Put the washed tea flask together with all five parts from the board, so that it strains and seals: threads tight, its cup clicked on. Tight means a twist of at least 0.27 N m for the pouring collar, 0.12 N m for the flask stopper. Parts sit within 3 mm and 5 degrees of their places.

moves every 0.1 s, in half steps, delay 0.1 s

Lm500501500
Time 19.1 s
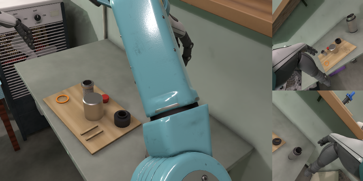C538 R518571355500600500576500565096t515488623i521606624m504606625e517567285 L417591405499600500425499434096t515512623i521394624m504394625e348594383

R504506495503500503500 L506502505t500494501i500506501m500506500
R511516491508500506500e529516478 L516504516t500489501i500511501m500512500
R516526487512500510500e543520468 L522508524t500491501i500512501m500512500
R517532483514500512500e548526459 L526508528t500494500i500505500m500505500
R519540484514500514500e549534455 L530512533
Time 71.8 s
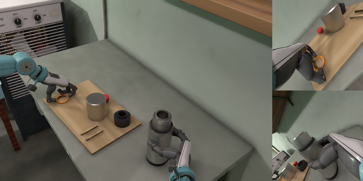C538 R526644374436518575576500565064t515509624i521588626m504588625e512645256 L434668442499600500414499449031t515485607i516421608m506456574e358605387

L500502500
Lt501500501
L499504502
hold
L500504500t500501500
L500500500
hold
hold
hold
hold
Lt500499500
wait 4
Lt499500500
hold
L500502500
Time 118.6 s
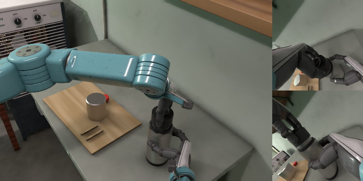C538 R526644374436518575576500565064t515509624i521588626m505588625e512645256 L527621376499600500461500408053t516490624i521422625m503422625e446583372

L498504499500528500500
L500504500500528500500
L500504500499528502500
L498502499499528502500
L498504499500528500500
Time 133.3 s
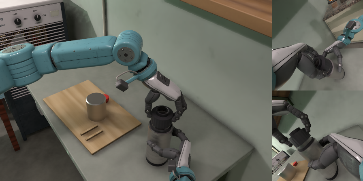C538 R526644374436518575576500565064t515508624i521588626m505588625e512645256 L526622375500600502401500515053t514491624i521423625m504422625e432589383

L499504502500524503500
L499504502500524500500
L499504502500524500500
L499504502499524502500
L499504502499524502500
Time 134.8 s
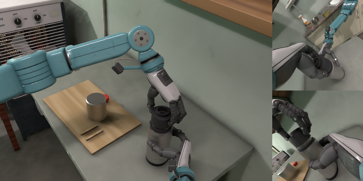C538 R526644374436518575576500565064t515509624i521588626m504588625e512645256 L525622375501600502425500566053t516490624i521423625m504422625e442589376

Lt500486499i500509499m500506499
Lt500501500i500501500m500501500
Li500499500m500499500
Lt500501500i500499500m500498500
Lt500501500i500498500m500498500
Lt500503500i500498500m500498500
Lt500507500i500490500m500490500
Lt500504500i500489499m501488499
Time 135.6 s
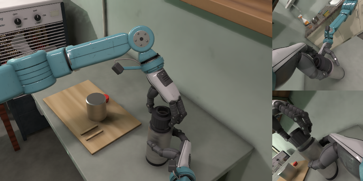C538 R526644374436518575576500565064t515509624i521588626m504588625e512645256 L525623375501600502425499566059t516493624i521419625m504419626e442589376

Lm501491499
Lt499499500i500498500m500498500
L501500498499494502500
L501500498499486504500
L502500501500472503500i500501500m500501500
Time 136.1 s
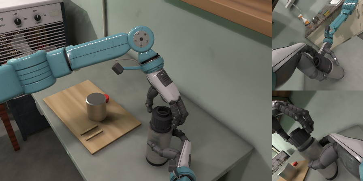C538 R526644374436518575576500565064t515509624i521588626m504588625e512645256 L525623375500600501424499565072t515497624i521409625m504409625e442589376

L502498501500456500500
L500500500498448499500
L501500498498444499500
L501498498500444500500
L500498500500444500500e480486514
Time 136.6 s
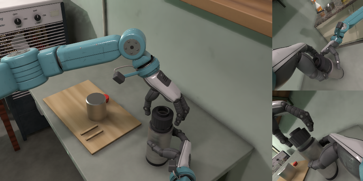C538 R526644374436518575576500565064t515509624i521588626m504588625e512645256 L526623375499600501405498531071t515497624i521410625m504410625e435591382

L500500500500444500500
L502500501500444500500
L502500501500442500500
L500498500500442500500
L500498500501444498500
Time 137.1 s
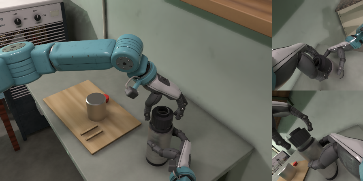C538 R526644374436518575576500565064t515509624i521588626m504588625e512645256 L526622375498600500402498479071t515497624i521410625m504410625e433588383

L500500500501444498500
L500500500500444500500
L499498502500444500500e532484477
L500498500500444500500
L500498500500444500500
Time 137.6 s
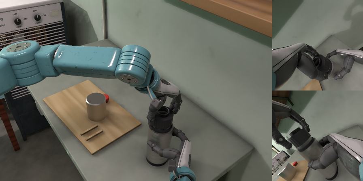C538 R526644374436518575576500565064t515509624i521588626m504588625e512645256 L526622375498600500422499437071t515497624i521410625m504410625e438585379

L500500500502444501500
L500500500502444501500
L500500500500444500500
L500500500501444498500e537488456
L500500500503444500500
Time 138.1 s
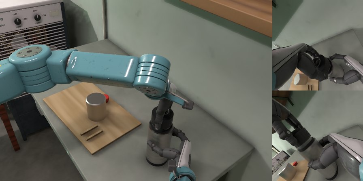C538 R526644374436518575576500565064t515509624i521588626m504588625e512645256 L526622376499600499469499405071t515497624i521410625m504410625e448584370

L500500500502444501500e539486441
L500500500500454500500
L500498500500468500500
L500500500502482501500
L500500500
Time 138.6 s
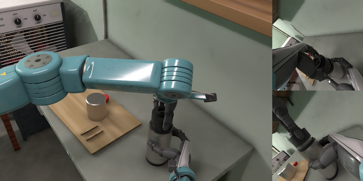C538 R526644374436518575576500565064t515509624i521588626m504588625e512645256 L526622376499600499513499401071t515497624i521410625m504410625e457581357

hold
hold
Lt500494500i500506500m500505500
hold
Lt500494500m500505500
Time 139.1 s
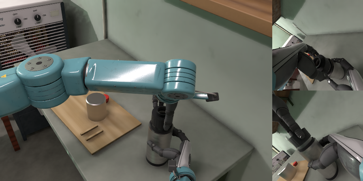C538 R526644374436518575576500565064t515509624i521588626m504588625e512645256 L526622376499600500516500401070t515496624i521411625m504411625e457581356

Lt500495500i500505500m500505500
Lt500495500i500505500m500505500
Lt500500501i500505500m500505500
Lt500501500i500500501m500505500
Lm500505500
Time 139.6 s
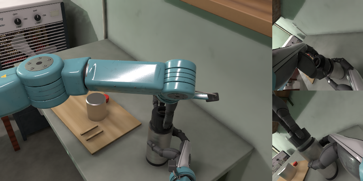C538 R526644374436518575576500565064t515509624i521588626m504588625e512645256 L526622376499600500516500401057t515491625i521419625m504419625e457581356

Lt501489499i500505499m500502499
Lt501478498i500513498m500504499
Lt502471496i499518497m500507498
Lm500508498
Lt502472495i499518497m500510498
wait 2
L500500500500504500500m501510498
L500502500500514500500
L500502500500522500500
L500504500500524500500
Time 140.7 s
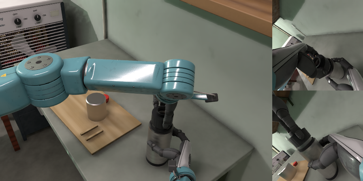C538 R526644374436518575576500565064t515509624i521588626m504588625e512645256 L526622376499600500513500401053t515488624i521420625m504421625e456581357

L500504500500524500500
L500504500500524500500
L500502500500524500500
L500502500500522500500
L503504500500524500500
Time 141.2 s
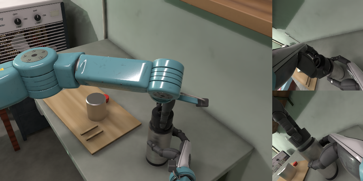C538 R526644374436518575576500565064t515509624i521588626m504588625e512645256 L526622376499600500489500401053t516488624i521420625m504421625e452582365

L501504498500524500500
L501502498500524500500
L500502500500524500500
L501502498500524500500
L501502498500524500500
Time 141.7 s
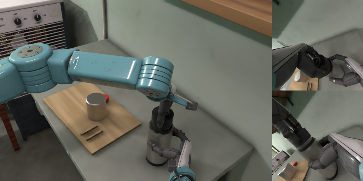C538 R526644374436518575576500565064t515509624i521588626m504588625e512645256 L526622376499600500468500405053t516488624i521420625m504421625e447582370

L501504498500524500500t500473495
L500502500500524500500
L500502500500524500500
L501502498500524500500
L501504498500524500500
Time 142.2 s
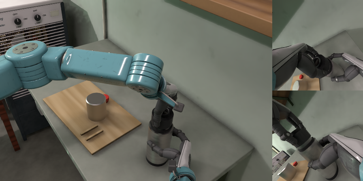C538 R526644374436518575576500565064t515509624i521588626m504588625e512645256 L526622376499600501448500415053t515488624i521420625m504421625e443583375

L501504498500524500500
L500502500500522500500
L500502500498522499500
L500502500498524499500
L501502498500524500500
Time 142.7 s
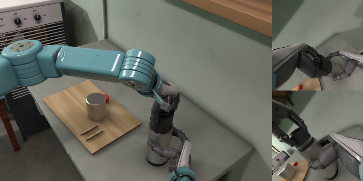C538 R526644374436518575576500565064t515509624i521588626m504588625e512645256 L526622375499600501431500427053t514488624i521420625m504420625e439584378

L501502498500524500500
L501502498500524500500
L500504500500524500500
L498504499500524500500
L498502499500524500500
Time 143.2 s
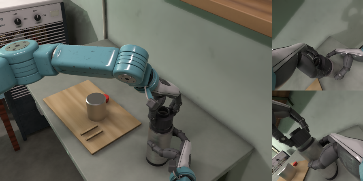C538 R526644374436518575576500565064t515509624i521588626m504588625e512645256 L526622375499600501418500442053t514488624i521420625m504420625e436586381

L501502498500524500500
L501502498500524500500
L500502500500524500500
L500502500500522500500
L501504498500522500500
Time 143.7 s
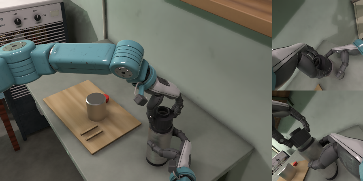C538 R526644374436518575576500565064t515509624i521588626m504588625e512645256 L526622375499600502407500464053t514488624i521420625m504420625e433587383

L501502498498524499500t503472495
L498502499497524500500
L500504500500524500500
L501502498500524500500
L500502497500524500500
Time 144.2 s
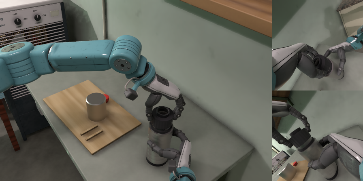C538 R526644374436518575576500565064t515508624i521588626m504588625e512645256 L526622375500600501402500482053t514488624i521420625m504420625e432589384

L498504499500524500500
L500502500500524500500
L501502498500522500500
L500502497500522500500
L500502497500524500500
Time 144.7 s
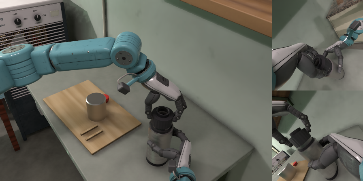C538 R526644374436518575576500565064t515508624i521588626m504588625e512645256 L526622375500600502400500504053t514488624i521420625m504421625e432590384

L501504498499524502500
L500504500499524502500
L498502499500524500500
L500502497500524500500
L500504497500524500500
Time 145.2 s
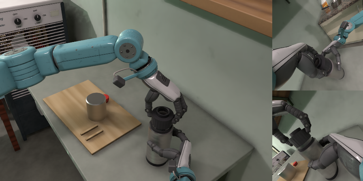C538 R526644374436518575576500565064t515508624i521588626m504588625e512645256 L526622375500600501404500528053t514488624i521420625m504421625e433591383

L500504497500524500500
L500502500500524500500
L501502498499524502500
L501502498499524502500
L500502497500524500500
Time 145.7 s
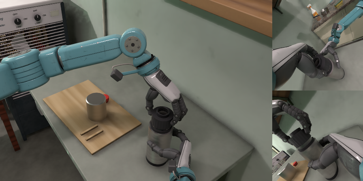C538 R526644374436518575576500565064t515508624i521588626m504588625e512645256 L525622375501600501412500548053t514488624i521420625m504421625e437591380

L498502499500524500500
L498502499500524500500
L500502497500518500500
hold
hold
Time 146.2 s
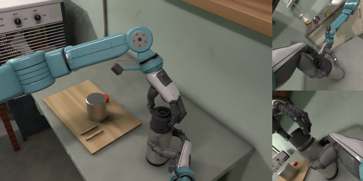C538 R526644374436518575576500565064t515508624i521588626m504588625e512645256 L525622375501600501424500565053t514488624i521420625m504421625e442590376

hold
L500500500
hold
Lt504472495
hold
L500500500
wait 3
Lt502480497i499513498m501507498
Lt501494500i500504500m500502500
Lt500501500i500499500m500499500
Lt500501500i500498500m500498500
Lt500501500i500498500m500498500
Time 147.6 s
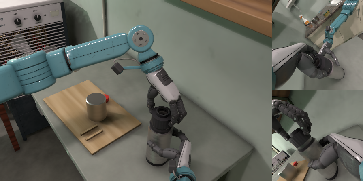C538 R526644374436518575576500565064t515508624i521588626m504588625e512645256 L525622375501600501424500565056t515491624i522419625m504420625e442589376

Rt502537492i498476497m501486498 Lt500502500i500498500m500497500
Lt501505500i500494500m500494500
Lt501507500i500493500m500492500
Lt500504500
hold
L500500500500498500500
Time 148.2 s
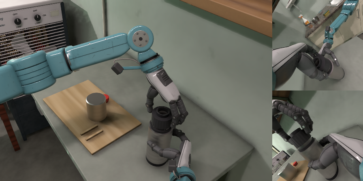C538 R526644374436518575576500565064t515508624i520588626m505588625e512645256 L525622375501600501424500565070t515497624i522411625m504411625e442589376

L501502498499490502500t500499500
L501502498497478503500
L500502500497460503500
L500500500499446502500
L502500501500440500500
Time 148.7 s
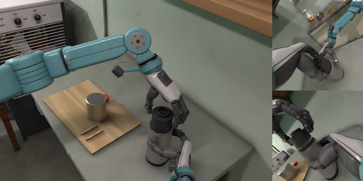C538 R526644374436518575576500565064t515508624i520588626m505588625e512645256 L525622374499600500414499552070t515496624i522411625m504410625e439591379

L503498500500438500500
L502500501500438500500
L502500501500438500500e487486510
L502500501500438500500
L502498501500438500500
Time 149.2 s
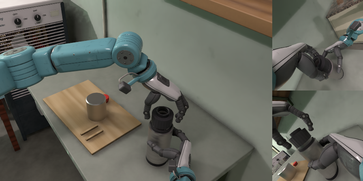C538 R526644374436518575576500565064t515508624i520588626m505588625e512645256 L526622375499600500400499498070t515496624i522411625m504410625e432590384

L500498500500438500500
L500498500500438500500
L502500501500438500500
L502500501500438500500
L502500501500438500500e530484473
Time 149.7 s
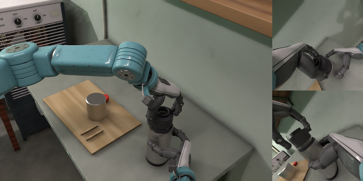C538 R526644374436518575576500565064t515509624i520588626m505588625e513645256 L526622375499600499417499444070t515496624i522411625m504410625e436587381

L500500500500438500500
L499500502502438501500
L500500500502440501500
L502500501500440500500
L502500501500438500500
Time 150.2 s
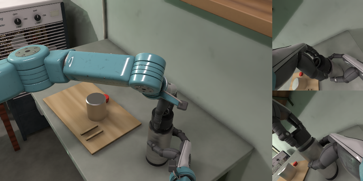C538 R526644374436518575576500565064t515508624i520588626m505588625e512645256 L527622376499600499460499408070t515496624i522411625m504410625e446585372

L500500500500438503500e543480440
L498500499502444501500e540470440
L499498502502460501500
L500500500500476500500
L500502500500488500500
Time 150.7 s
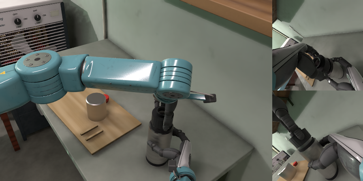C538 R526644374436518575576500565064t515509624i520588626m505588625e512645256 L527622376499600499510499401070t515496624i522411625m504410625e456580358

hold
hold
Lt500497500i500503500m500503500
Lt500495500i500505500m500505500
hold
Lt500496500i500505500m500505500
